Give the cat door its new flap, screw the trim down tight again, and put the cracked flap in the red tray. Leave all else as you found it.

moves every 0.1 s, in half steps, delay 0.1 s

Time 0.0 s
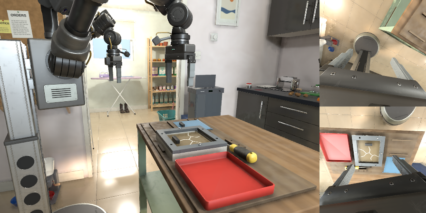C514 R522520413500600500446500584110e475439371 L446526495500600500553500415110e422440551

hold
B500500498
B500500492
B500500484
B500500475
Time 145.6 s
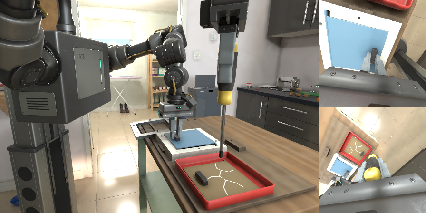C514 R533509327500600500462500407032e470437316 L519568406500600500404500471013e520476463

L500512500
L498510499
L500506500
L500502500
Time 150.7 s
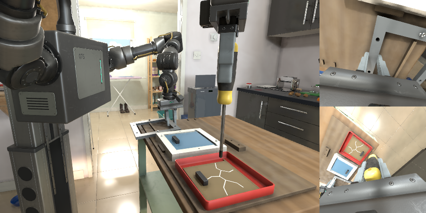C514 R532509327500600500462500407032e470437316 L519574460508600503404508472024e523476510

L498468499498500505500
L498450499496500509500
L500444496497498512500
L505454489498498510500
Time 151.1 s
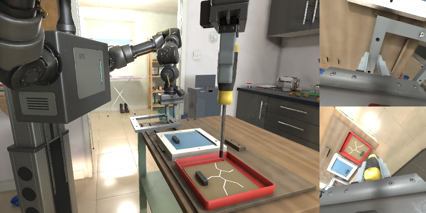C514 R533509327500600500462500407032e470437316 L519567460504600501404504472024e521471512

L520470472
L537488449
L554498426499500502500
L566502413e514506416
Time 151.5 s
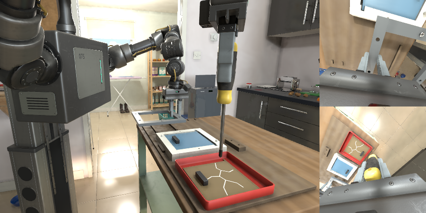C514 R532509327500600500462500407032e470437316 L524562453500600501404500472024e520467510

L571502407
L571500407
L568500408
L568500408
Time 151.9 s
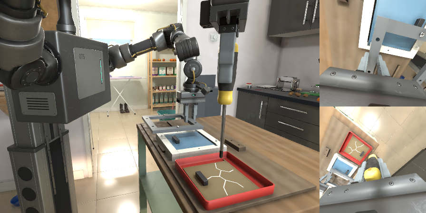C514 R533509327500600500462500407032e470437316 L539562434499600500404499472024e523469491

L563502414
L555502428
L538506449
L521510474
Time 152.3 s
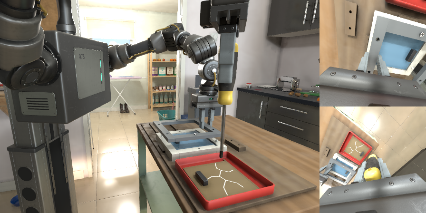C514 R533509327500600500462500407032e470437316 L551563417499600500404499472024e522473471

L507512494
L502510501
L499508502
hold
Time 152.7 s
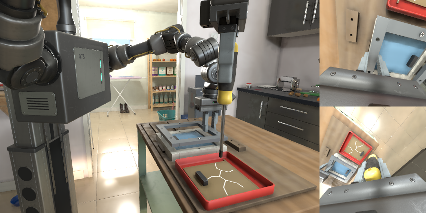C514 R533509327500600500462500407032e470437316 L552565415500600500404500472024e521476466

hold
hold
hold
hold
hold
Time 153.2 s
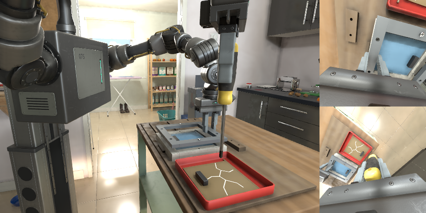C514 R532509327500600500462500407032e470437316 L552566415500600500404500472024e521476466

hold
L502508501
L501516503
L501520503e501506494
L499516502e500502496
